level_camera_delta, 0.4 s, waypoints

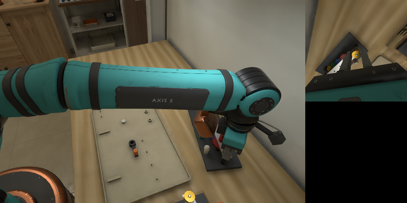R 198 499 312, 0 100 0, -45 0 -89, 28. Camera 1381, -3 69 73, 100 4 0

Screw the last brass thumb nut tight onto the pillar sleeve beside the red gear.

R499501500500513500472
